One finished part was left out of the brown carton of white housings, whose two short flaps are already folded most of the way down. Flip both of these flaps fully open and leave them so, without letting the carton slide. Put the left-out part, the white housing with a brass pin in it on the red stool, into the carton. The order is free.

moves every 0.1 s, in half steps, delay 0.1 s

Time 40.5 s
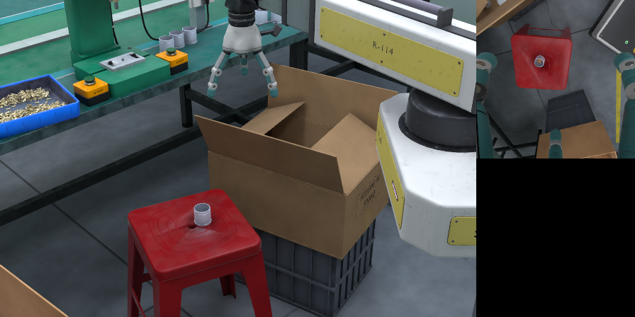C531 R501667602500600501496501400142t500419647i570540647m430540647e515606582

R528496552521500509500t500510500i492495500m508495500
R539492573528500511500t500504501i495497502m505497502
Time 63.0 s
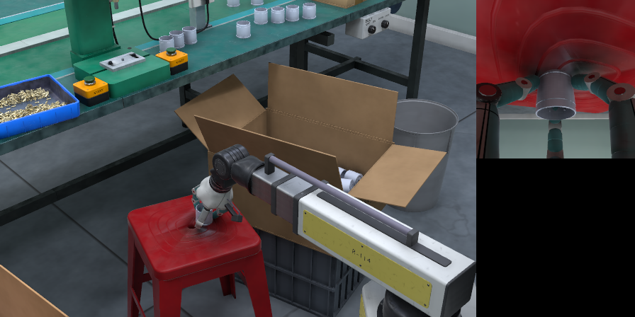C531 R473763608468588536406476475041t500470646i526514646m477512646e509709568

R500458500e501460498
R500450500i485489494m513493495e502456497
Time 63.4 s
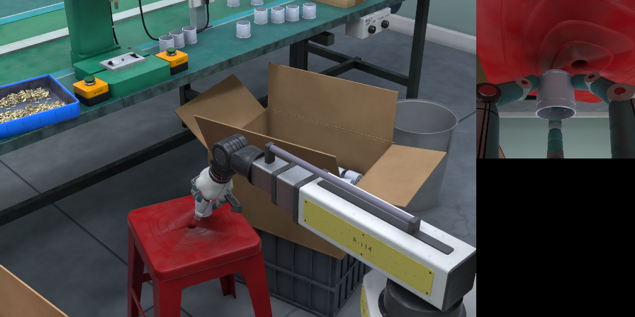C531 R473754608467587536406475474041t500470646i526514646m477512646e509699567

R500444500e502454497
R500444500e502456497
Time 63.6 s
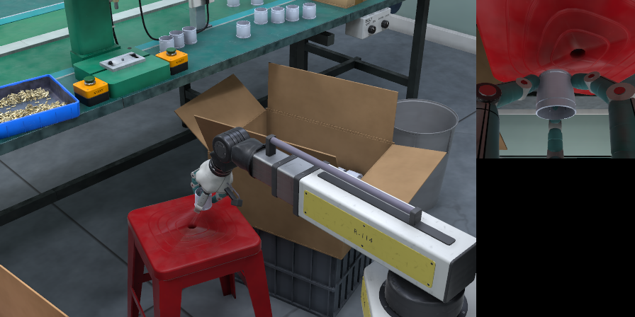C531 R473749608467587537407475474041t500470646i527514646m477512646e510694567

R500444500e501456498
R500446500e501456498
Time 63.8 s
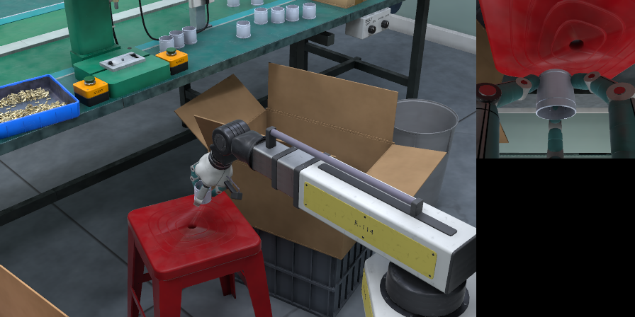C531 R473744608466586537407475474041t500470646i527514646m477512646e510689567

R500446500e498454499
R500446500e498454499
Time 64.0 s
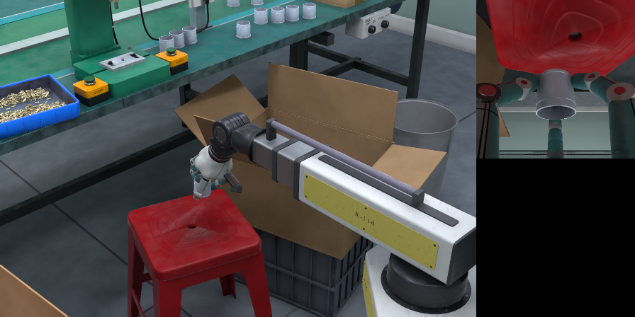C531 R472739608466587537407475474041t500470646i527514646m477512646e510684567

R500444500e501454498
R500446500e501454498
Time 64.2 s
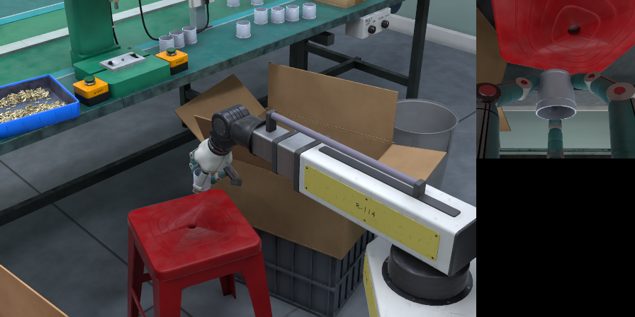C531 R473734608466587537407475474041t500470646i527514646m478512646e510679567

R500446500e501454498
R500446500e501454498
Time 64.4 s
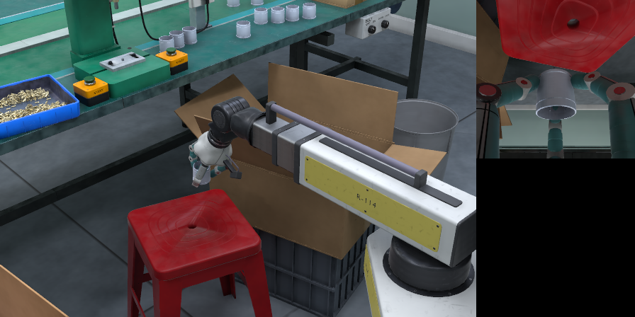C531 R472729608466587537407475474041t500470646i527514646m478512646e510674567

R500446500i484489493m512492495e501454498
R500446500e501454498
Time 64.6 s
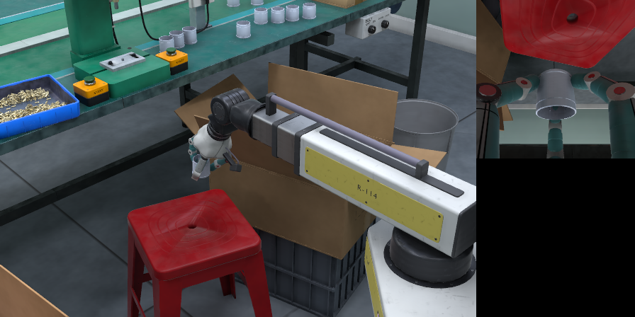C531 R472724608466587537407475474041t500470646i527514646m477512646e510669567

R500446500e501454498
R500448500e500454500
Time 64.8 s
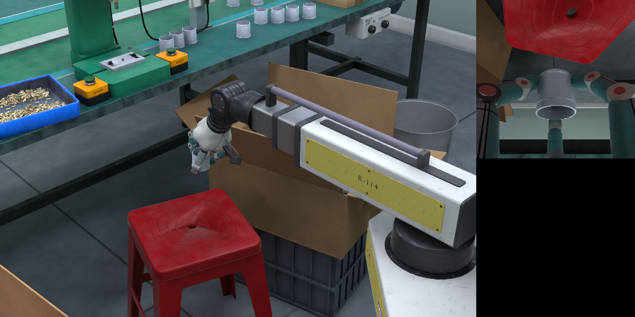C531 R472719608466587537407475474041t500470646i527513646m477512646e510664567

R500454500e496454502
R500464500e495460504
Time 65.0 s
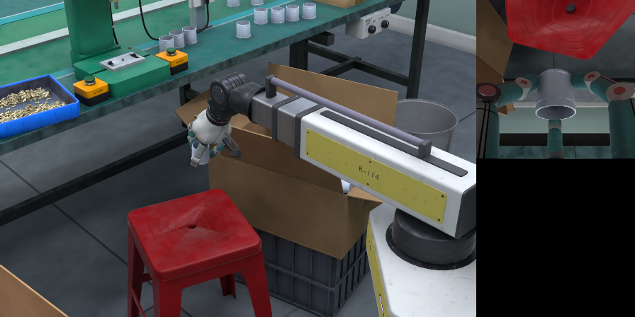C531 R473714608467587537407475474041t500470646i527513646m477512646e509659567

R500476500e496474502
hold
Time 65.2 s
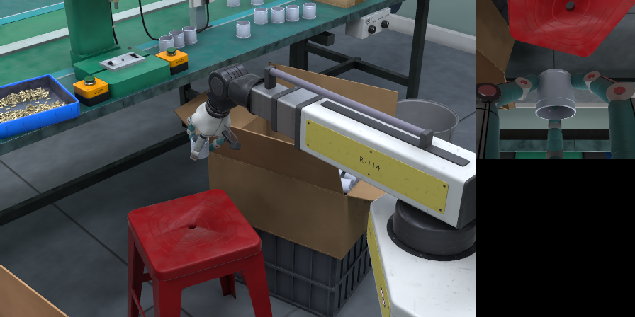C531 R473710608467587536406476475041t500470646i527513646m477512646e509656568

hold
hold
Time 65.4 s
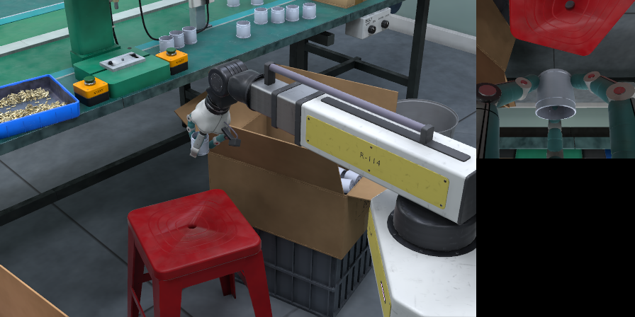C531 R473710608468587536406476475041t500470646i527513646m477512646e509656568

hold
R513496506501508503500i485488493m511493496
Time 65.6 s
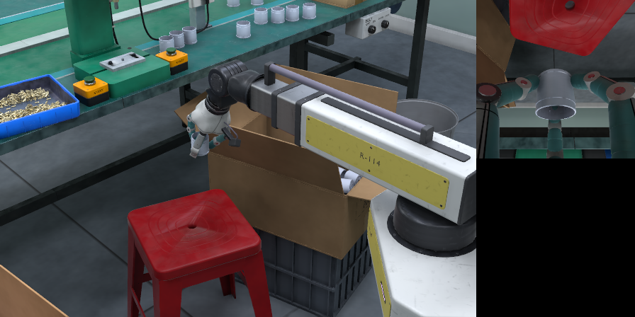C531 R473710608468587536406476475041t500470646i527513646m477512646e509656568

R528494511500518507500
R543492518500528512500
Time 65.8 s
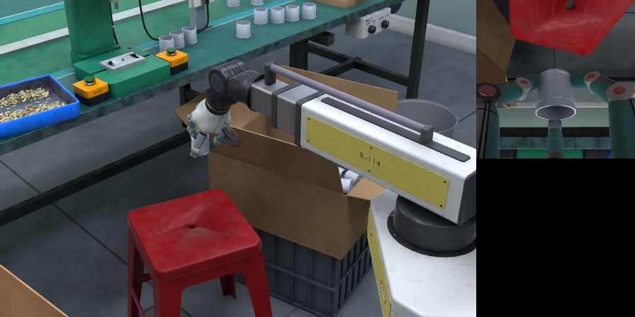C531 R474710609468587537406474478041t500470646i527513646m477512646e511656567

R551490524499532513500
R559490526497534515500
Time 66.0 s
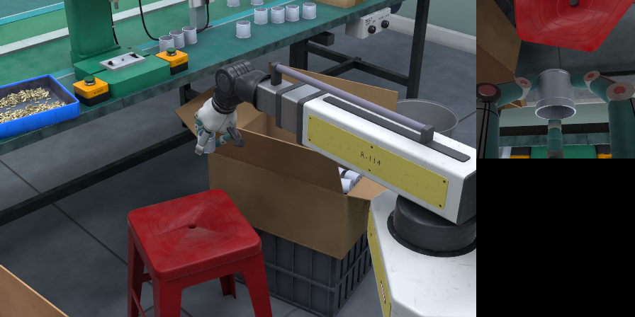C531 R479709611468586541405470489041t500469646i527513646m478511646e516656567

R559492526499534516500
R561494528498534518500
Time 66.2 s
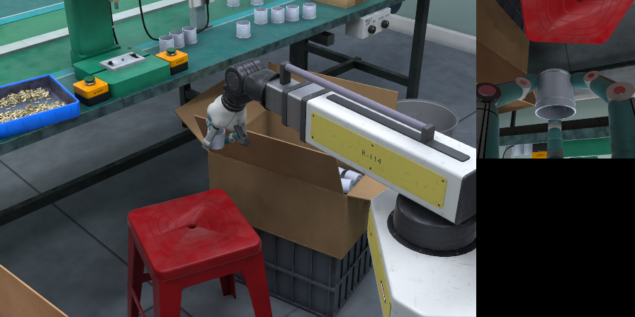C531 R485708614468584544407464501041t500469646i527513646m478511646e521656568

R562494529495534518500t501512496i484489493m509493496
R564494530494532517500
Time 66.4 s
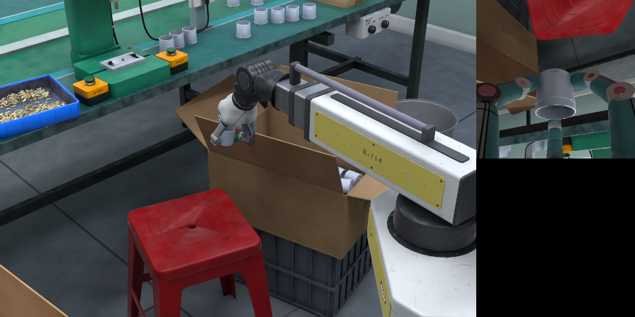C531 R492707617468583547410458513041t500469646i527513646m478511646e527656569

R564494530494532517500
R566496531494532517500
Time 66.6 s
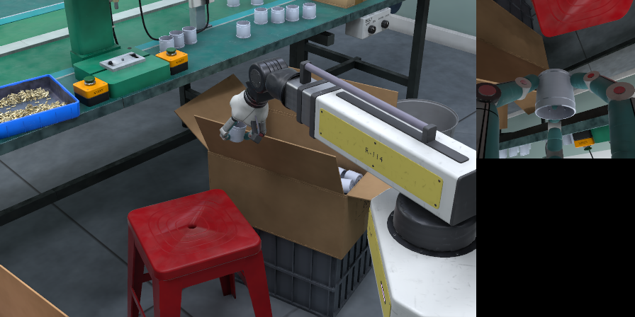C531 R499706620469582548415453524041t500469646i527513646m477511646e532656570

R569496530491532518500
R570498531491532518500
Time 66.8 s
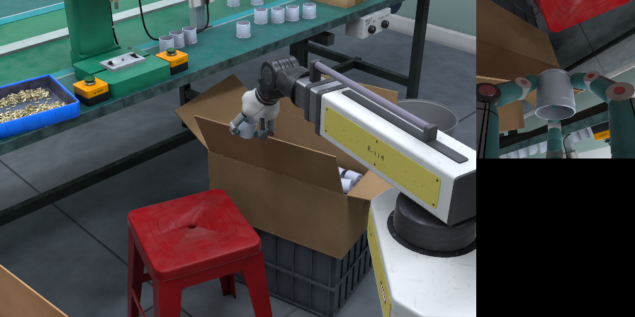C531 R506706624469581550422449535041t500469646i527513646m477511646e538656572

R572498532491532518500
R574500536491530518500
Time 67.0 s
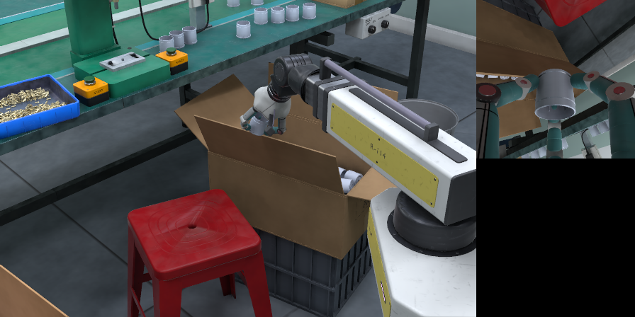C531 R513706627469581550430445546041t500469646i527513646m477511646e544656575

R579500537489530517500
R580504538487530516500
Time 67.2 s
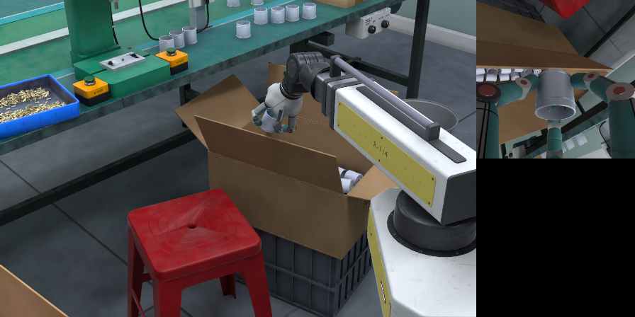C531 R521706631469581550439443555041t500469646i527513646m477511646e550656578

R582506539485530516500
R579512540480530513500t501512496i484488492m509494496
